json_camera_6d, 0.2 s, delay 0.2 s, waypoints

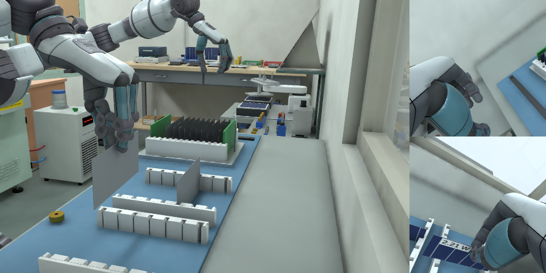R -139 7 575, 8 97 24, 88 4 -46, 0, tips 22 50 153, 26 66 155, 9 54 87. L 27 -244 1325, -2 96 27, -94 -11 32, 41, tips 22 -27 153, 30 -89 155, 6 -88 155. Base. Camera 351, 2 -96 -27
{"right": {"position": [-0.139, 0.007, 0.575], "rotation": [0.460, -0.247, 0.853, 0.885, 0.044, -0.464], "gripper": 0.000, "thumb": [0.022, 0.050, 0.153], "index": [0.026, 0.066, 0.155], "middle": [0.009, 0.054, 0.087]}, "left": {"position": [0.027, -0.244, 1.325], "rotation": [-0.342, 0.251, -0.905, -0.939, -0.114, 0.323], "gripper": 0.041, "thumb": [0.022, -0.027, 0.153], "index": [0.030, -0.089, 0.155], "middle": [0.006, -0.088, 0.155]}, "base": [0.000, 0.000, 0.000]}

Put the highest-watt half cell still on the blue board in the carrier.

{"right": {"position": [-0.136, -0.017, 0.629], "rotation": [0.458, -0.245, 0.854, 0.886, 0.045, -0.462], "gripper": 0.000, "thumb": [0.022, 0.058, 0.150], "index": [0.027, 0.058, 0.152], "middle": [0.009, 0.054, 0.083]}, "left": {"position": [0.027, -0.243, 1.326], "rotation": [-0.353, 0.250, -0.902, -0.935, -0.120, 0.333], "gripper": 0.041, "thumb": [0.022, -0.026, 0.153], "index": [0.030, -0.089, 0.155], "middle": [0.006, -0.089, 0.155]}, "base": [0.001, 0.000, 0.000]}
